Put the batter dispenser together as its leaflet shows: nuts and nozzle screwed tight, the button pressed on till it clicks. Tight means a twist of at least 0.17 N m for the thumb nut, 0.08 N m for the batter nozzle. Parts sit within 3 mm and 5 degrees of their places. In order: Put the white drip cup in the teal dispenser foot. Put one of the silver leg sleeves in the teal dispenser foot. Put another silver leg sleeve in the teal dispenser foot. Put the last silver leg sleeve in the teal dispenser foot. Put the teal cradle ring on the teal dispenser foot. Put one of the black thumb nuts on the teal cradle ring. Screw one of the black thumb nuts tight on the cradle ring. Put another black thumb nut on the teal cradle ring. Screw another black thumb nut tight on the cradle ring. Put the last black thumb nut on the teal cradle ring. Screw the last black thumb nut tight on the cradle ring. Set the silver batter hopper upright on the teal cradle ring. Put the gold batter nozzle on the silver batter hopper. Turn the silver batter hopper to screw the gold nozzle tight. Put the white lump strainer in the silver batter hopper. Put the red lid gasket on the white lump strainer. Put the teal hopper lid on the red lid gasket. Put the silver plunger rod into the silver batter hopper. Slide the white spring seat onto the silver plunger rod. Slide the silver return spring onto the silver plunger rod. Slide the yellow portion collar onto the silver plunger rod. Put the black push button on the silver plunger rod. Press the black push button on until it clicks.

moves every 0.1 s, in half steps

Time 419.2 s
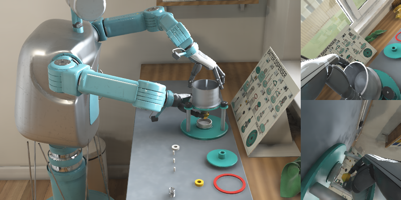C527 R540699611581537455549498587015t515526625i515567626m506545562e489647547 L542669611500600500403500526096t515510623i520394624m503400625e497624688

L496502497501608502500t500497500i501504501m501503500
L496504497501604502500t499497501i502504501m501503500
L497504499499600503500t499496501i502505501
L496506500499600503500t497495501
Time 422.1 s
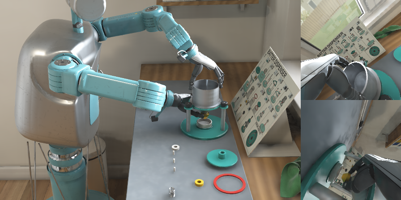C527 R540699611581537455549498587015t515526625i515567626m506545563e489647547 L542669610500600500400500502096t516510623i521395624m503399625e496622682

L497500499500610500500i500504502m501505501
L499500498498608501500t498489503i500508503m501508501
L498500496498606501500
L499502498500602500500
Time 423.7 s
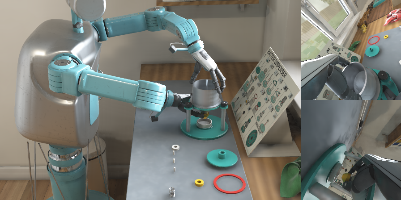C527 R540699611581537455549498587015t515527625i515567626m506545562e489647547 L542670610499600501419499558096t515518620i521387621m503390623e498625693

L499498498499392498500i500496496
L501498497501390497500t501506497i500511506m500504502
L500500500502388499500t500504497i500511507m500510502e485504397
L497500499502402499500t500496502i500513507m500513502
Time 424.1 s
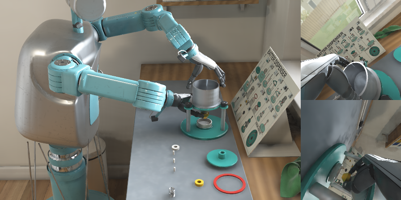C527 R540699611581537455549498587014t515527624i515567626m506545562e489647547 L542669610500600500402500482096t516522619i521389622m504393625e495622676

L497500499502446499500t500488505i500513503m500511501
L497500499500498500500t500485505i500502500m500505500
L497502499501554502500t500488503i500499500m500501500
L497502499501594502500t499496501i500500501m500503500
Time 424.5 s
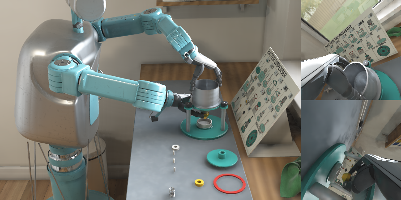C527 R540699611581537455549498587014t515527624i515567626m506545562e489647547 L542669610500600500403500475096t516510623i521395624m503400625e495623674

L499500498500610500500t498495502i500507503m501506501e518510599
L500500500498612501500t498493502i500511503m501508500
L496500497499610503500
L497502499499606503500t498491502m501505500
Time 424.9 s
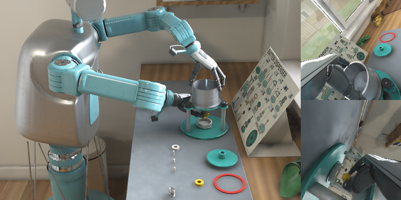C527 R540699611581537455549498587015t515527624i515567626m506545563e489647547 L542669610500600501414500552096t516511623i521397625m503401625e498627692

L497502499498602501500
L497502499500600500500t498492502
L497502499501600502500
L497502499501600502500
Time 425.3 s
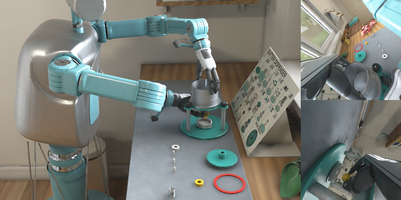C527 R540699611581537455549498587015t515526624i515567626m506546563e489647547 L542669610501600501471500596096t515511623i521397625m503401625e499635692

L497502499498576501500
L497502499498538501500
hold
hold
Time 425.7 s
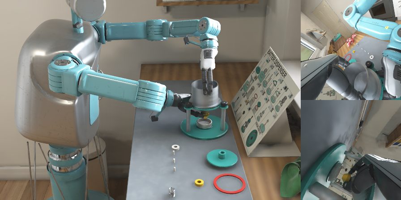C527 R540699611581537455550498587015t515526624i515567626m506546563e489647547 L542669610500600499505501600096t515512623i521398625m503401625e498636684

L498502501t500492502i500506502
L498502501502498499500t500496501i500503501m501502500
L500504500502488499500t501500500i500501500m500499500e501494515
L501504502502454499500t500501499i500501500
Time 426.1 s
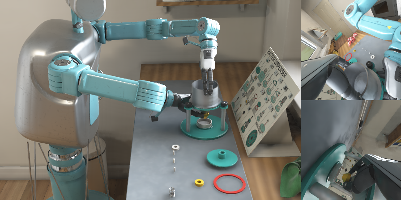C527 R540699611581537455549498587015t515526624i515567626m506546563e489647547 L542669610500600500497500600096t514513622i521397625m503401625e498635685

L499502503502420499500t501501499i500499500m500498500
L499502503500404500500t501502499i500498499m500497500
L502504504500402500500t500503498i499496498m500496500
L504504503500400500500t500506497i499490495m500489497e495456503
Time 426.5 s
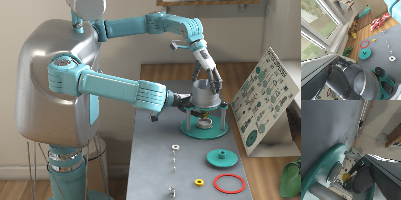C527 R540699611581537455549498587015t515527624i515567626m506545562e489647547 L541669610499600501436499577096t514515621i521395624m503396625e498631694

L502504504500396500500t500503498i499489494m500491497
L502502504499392498500t501495503i500501500m501506501
L503500501501392497500t501489505m501511502e489466431
L501500502501412497500t501489504
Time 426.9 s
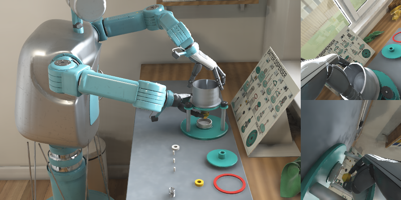C527 R540699611581537455549498587014t515527624i515567626m506545562e489647547 L542669610500600500401500511096t515511623i522394624m504398625e497623686

L499502503t500489502m500501501
L499502503501510502500t500499500i499503501m500502501
L498502501501562502500t500498501i498506502m500505501
L498502501501594502500t499497501i499507502e508518568
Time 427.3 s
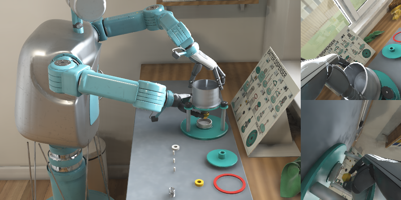C527 R540699611581537455549498587015t515527624i515568626m506545562e489647547 L542669610500600500404500528096t516511623i521395625m504399626e497623686

L496502502500606500500t498493502
L496502497500608500500m500502500
L496504497500606500500t497492502i501507502m500503500
L496502497498594501500
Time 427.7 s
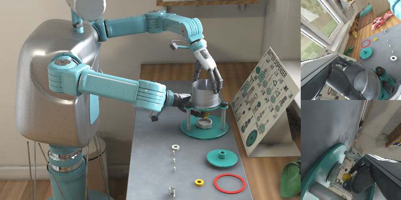C527 R540699611581537455549498587015t515527624i515567626m506545563e489647547 L542669610500600501448499585096t515510624i521396625m503399625e498629695

L499502498497560499500
L499502498
hold
hold
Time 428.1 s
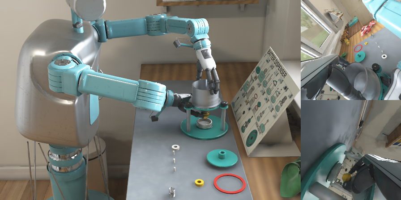C527 R540699611581537455549498587015t515527624i515567626m506546563e489647547 L542669610500600500463500593096t515510624i521396625m503399625e499633694

L499502498500500500500t499494501i501504501m501502500
L501504497500490500500t500498500i500501500m500501500
L501504497500460500500t500501500i500499500m500499500
Rt500513497 L499502498500426500500t501502500i500498500m500498500e496462509
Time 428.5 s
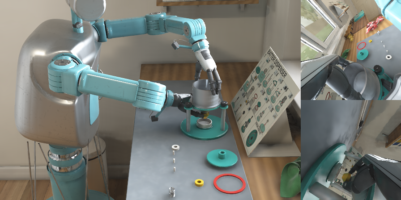C527 R540699611581537455549498587015t515527624i515567626m506545562e489647547 L542669610499600501445499583096t513512623i521394624m503398625e498632694

L500500500499406498500i500498500m500498500
L501500502499398498500t501501499i499499499m500498500
L500500500499394498500t501504498i499496498m500494499
L502500499500390500500i500495498m500496499e488470421
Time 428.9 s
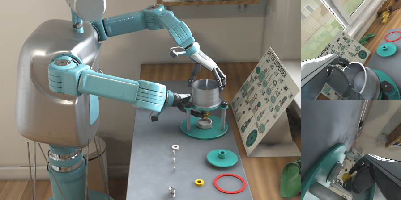C527 R540699611581537455549498587015t515527624i515567626m506545562e489647547 L542669610500600501403500524096t515514622i520391623m503393625e497623689

L502498499500390500500t500494502i501499500m501505500e486492408
L500498500500390500500t500489503i501502501m501511501
L498500501500418500500
L497502499t501504499i500503501m500501500
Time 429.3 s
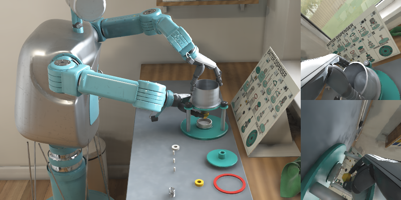C527 R540699611581538455549498587014t515527624i515568626m506545562e489647547 L542669610500600500409500460096t514509623i521392623m504399625e494623670

L499502498500524500500t502502500i500505502m500502501
L502502499500574500500t502497501i500507502m500503500
L499500498500602500500t500491502i499507502m500504500
L497500499500610500500m500504500
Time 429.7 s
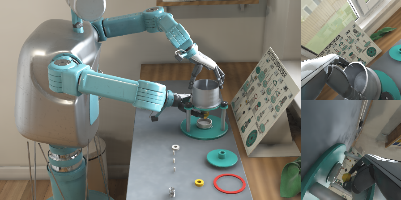C527 R540699611581538455549498587015t515527624i515567626m506545562e489647547 L542669610500600501401500512096t516510623i521396625m504399625e497624681

L496500497499610503500t498487503i500510502m500510500e511522580
L497502499499608503500
L499500498498606501500
L499502498500602500500t498487503i501508502e503532514
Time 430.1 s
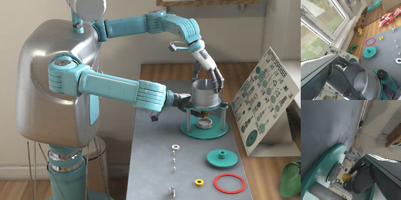C527 R540699611581537455549498587015t514527624i515567626m506545563e489647547 L542669610500600500438500579096t516511623i520398625m503401625e498630695

L499502498500598500500
L499502498500598500500
L499502498500594500500
L497502499500562500500
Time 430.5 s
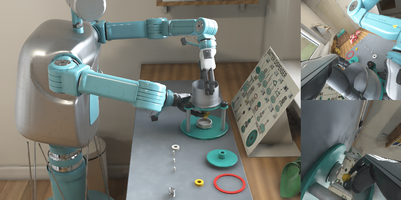C527 R540698612581538455549498587014t515528624i515567626m506545563e489647547 L542669610500600500499500600096t516512623i521399625m503402625e499635687

L496502497500526500500t497485503i501505501m502507500
hold
hold
L500504500500500500500t497489502i501504501m501505500
L502504499500490500500t499497501i500501500m500502500
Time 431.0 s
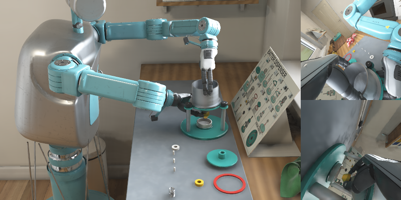C527 R540698611581538455550498587013t515528624i515567626m506545563e489647547 L542669610500600500504500600096t516512623i521399625m503401625e498635684

L502504499500456500500t500501500i500499500m500499500e503492541
L503502501502422499500t501501499i499498500
L499502503500406500500t502501499m500498500
L501500502500402500500t501503499i499498500m500498500
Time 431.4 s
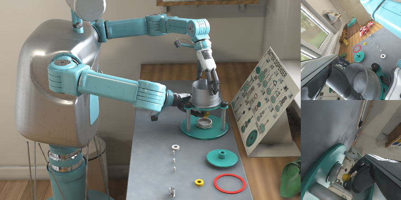C527 R540698611581538455549498587013t515528624i515567626m506545562e489647547 L542669610500600501458499591096t516514622i521396625m503400625e499632694

L503500501498402501500t500496501i500506501m501502500
L503500501497398499500t500490503i500509502m501504500e492450477
L500500500499416498500t500486504i500511503m501505501
Li499507502m500505501
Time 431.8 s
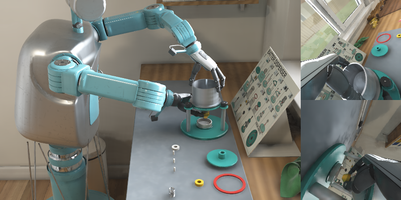C527 R540698611581538455549498587014t514527624i515567625m506545562e489647547 L542669610500600500410500544096t514512623i522399625m505400625e497623691

L500502500500504500500t502490503
L501502502500546500500t504490503i499508502
R504500498500500500500 L500502500501572502500
L502502499499582503500
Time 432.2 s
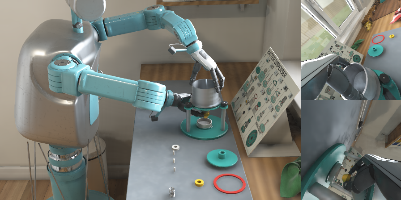C527 R540698612581538455549498587013t515528624i515567625m506545562e489647547 L542669610500600501423499564096t519513623i521398625m504401626e498626694

L502504499498584501500t495489503
L501504502499586498500
L501502502499586498500t491489502
L502504499498586501500
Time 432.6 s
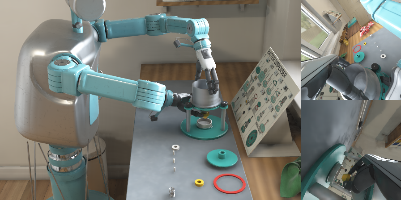C527 R540698612581538455549498587013t516529624i515567626m506545563e489647547 L542669610501600501473499596096t520513623i520399626m503401626e499633692

L500506500498572501500
Rt499506499i501492498m500500501 L500506500498540501500
Rm500499502 L502506499500514500500
Rm500499503
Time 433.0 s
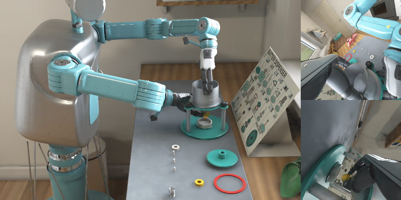C527 R540698612581538455549498587012t516529624i515567626m506545563e489647547 L541669610500600500503500600096t518512623i520399626m503401626e498635685

L502504499500504500500t493490502i501508501m501503500
hold
hold
Rt499503499i501496499m500500501 Lt496494501i501503501m501502500
Rt500501500i500499500m500500499 Lt500499500i500499500m500501500
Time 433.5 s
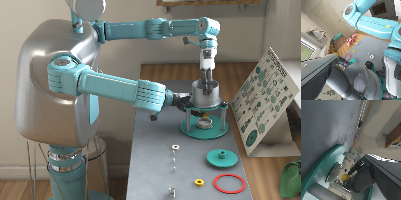C527 R540698612581538455549498587011t517529624i515567625m506544565e489647547 L541669610500600500504500600096t517513623i521401625m504401626e498635685

Rt500499500i500501500m500500499 Lt500501500i499498500m500499500
Rt500498500i500501500 Lt500502500i499498500m500498500
Rt500497500i500502500 Lt499501500i500498500m500497500
Ri500503500m500500501 Lt500501500i500499500m500497501
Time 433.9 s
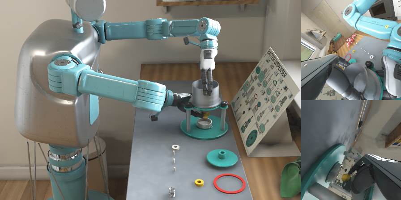C527 R540698612581538455549498587016t517526624i515569626m506544564e489647547 L542669610500600500505500600096t518516622i520396625m504399626e498635684

Rt499493500i500507500m500499503 Lt499504497i500493496m500491498
Rt498492500m500497506 Lt498507495i500491495m500489496
Rt498494501i500503500m500500509 Li501490494
Rt499498501m500501509 Lt498501499i501490492m500495497
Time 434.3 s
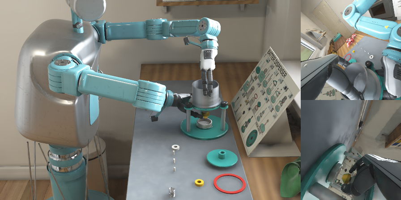C527 R540699612581537456549498587025t515519624i515575626m506542568e489647547 L542669610500600500505500600096t516522618i521389622m504389623e498635684

Rm500502507 Lt499498501i501496497
Rt500501500m500502507 Li500499500
Rm499502507 Li500502502m501499500
hold
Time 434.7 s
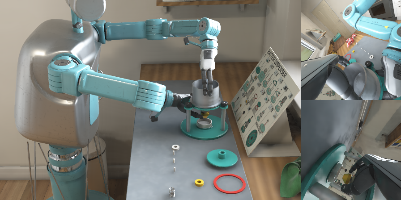C527 R540699612581537456549498587025t515519625i515575626m506543575e489647547 L541669610500600500505500600096t515520619i521385619m504387621e498635684

R496498502 L500496500
R479498511 L502486499
R464498521e507502521 L502472499
R453500527m500501500 L500458500
